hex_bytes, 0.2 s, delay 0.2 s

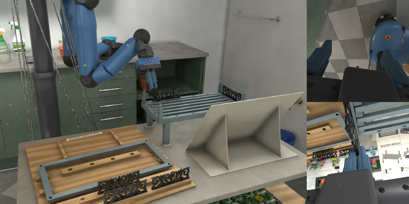R 6 400 1193, 24 84 -49, 92 -3 40, 6. L -358 592 1990, -25 97 5, 67 21 -71, 94. Base. Camera 1492, 1 37 93, 100 -2 0

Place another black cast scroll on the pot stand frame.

85D7F9897828835806FFF800800800800800800000800800800
